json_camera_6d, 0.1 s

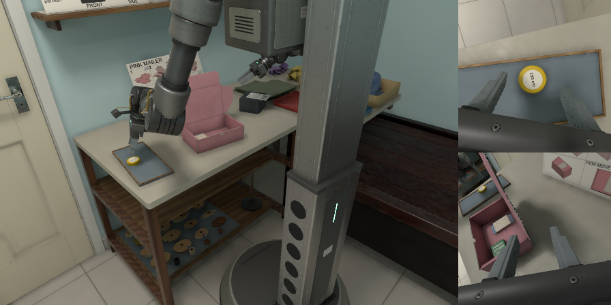R 56 -337 1463, -81 57 13, -16 -42 89, 44. L -377 -23 1210, -32 86 40, -29 -49 83, 76. Base. Camera 676, -3 -86 -52
{"right": {"position": [0.056, -0.337, 1.463], "rotation": [-0.564, -0.702, -0.435, -0.159, -0.424, 0.892], "gripper": 0.044}, "left": {"position": [-0.377, -0.023, 1.210], "rotation": [-0.905, -0.146, -0.401, -0.287, -0.487, 0.825], "gripper": 0.076}, "base": [0.000, 0.000, 0.000]}

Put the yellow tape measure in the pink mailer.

{"right": {"position": [0.057, -0.337, 1.463], "rotation": [-0.564, -0.702, -0.435, -0.159, -0.424, 0.892], "gripper": 0.044}, "left": {"position": [-0.377, -0.013, 1.217], "rotation": [-0.905, -0.146, -0.400, -0.287, -0.487, 0.825], "gripper": 0.076}, "base": [0.000, 0.000, 0.000]}
